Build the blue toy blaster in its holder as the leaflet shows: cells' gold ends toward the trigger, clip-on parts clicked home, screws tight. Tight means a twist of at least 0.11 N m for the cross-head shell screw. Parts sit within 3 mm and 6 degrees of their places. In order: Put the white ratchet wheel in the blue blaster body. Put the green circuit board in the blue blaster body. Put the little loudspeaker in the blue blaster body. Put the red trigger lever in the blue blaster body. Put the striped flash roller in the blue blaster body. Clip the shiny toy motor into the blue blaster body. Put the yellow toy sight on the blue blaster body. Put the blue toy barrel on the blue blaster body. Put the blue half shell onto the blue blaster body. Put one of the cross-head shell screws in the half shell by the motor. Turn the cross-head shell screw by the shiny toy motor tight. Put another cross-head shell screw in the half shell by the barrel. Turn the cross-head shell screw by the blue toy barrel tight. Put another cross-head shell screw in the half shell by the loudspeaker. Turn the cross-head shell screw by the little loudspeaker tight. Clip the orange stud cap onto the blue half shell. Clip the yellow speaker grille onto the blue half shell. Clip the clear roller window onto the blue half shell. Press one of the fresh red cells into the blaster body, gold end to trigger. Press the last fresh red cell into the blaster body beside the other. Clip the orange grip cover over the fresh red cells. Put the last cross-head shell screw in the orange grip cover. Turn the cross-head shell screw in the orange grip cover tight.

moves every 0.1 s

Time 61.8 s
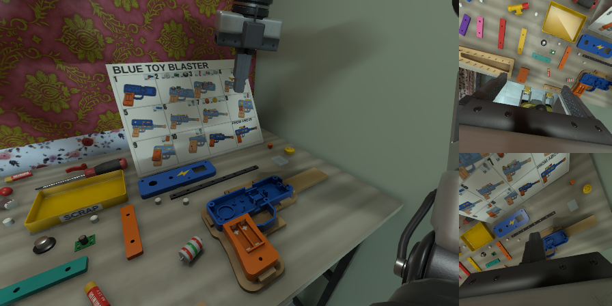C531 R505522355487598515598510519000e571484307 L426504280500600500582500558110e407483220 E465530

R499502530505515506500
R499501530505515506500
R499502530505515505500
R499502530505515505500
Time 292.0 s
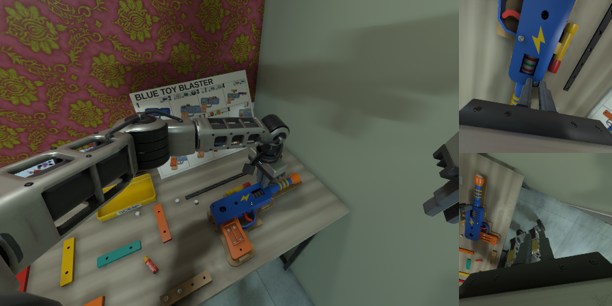C545 R579568284500600500589500454016e615490226 L526626340500600500438500579014e461556312 E512545

L500500500500448500500
L500500500500448500500
L500500500500448500500
L500500500500448500500
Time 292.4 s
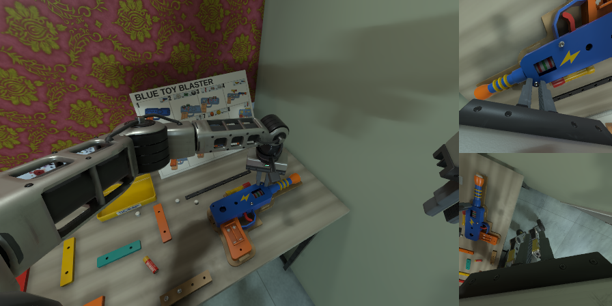C545 R579568284500600500589500454016e615490226 L526626340500600500401500511014e460557311 E512545

L500500500500451500500
L500500500500470500500
L500500500500490501500
hold
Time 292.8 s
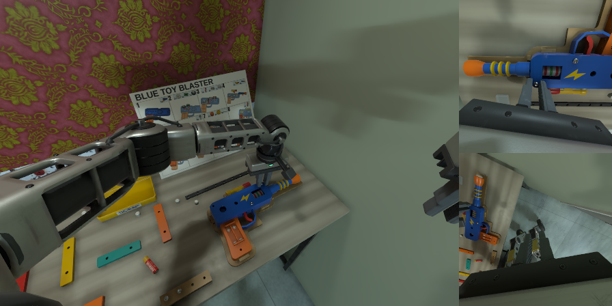C545 R579568284500600500589500454016e615490226 L526626340500600500403500474014e461559311 E512545

L500500500500500500500
hold
L500500500500500500494
hold
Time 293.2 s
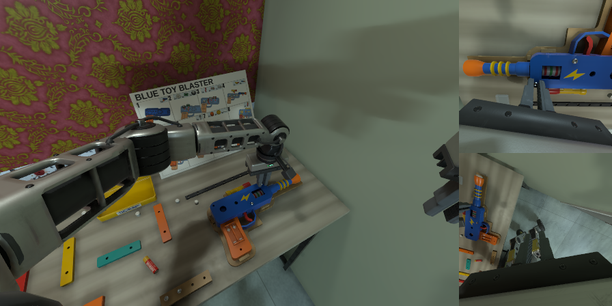C545 R579568284500600500589500454016e615490226 L526626340500600500403500474008e461559311 E512545

L500500500500500500497
hold
L500500500500500500497
hold
L500500500500504500500
L500500500500522500500
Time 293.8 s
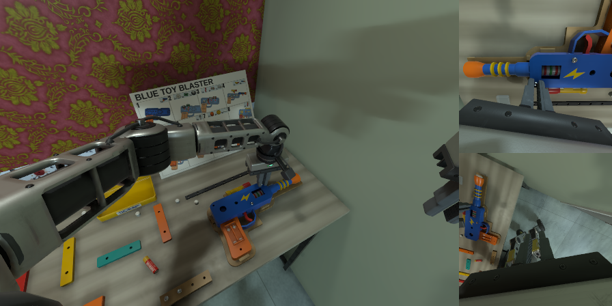C545 R579568284500600500589500454016e615490226 L526626340500600500402500481008e461558311 E512545

L500500500500541500500
L500500500500549500500
L500500500500550500500
L500500500500551500500
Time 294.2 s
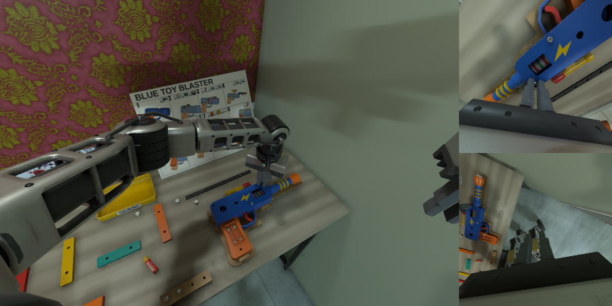C545 R579568284500600500589500454016e615490226 L526626340500600500414500551008e461557312 E512545

L500500500500551500500
L500500500500551500500
L500500500500551500500
L500500500500551500500
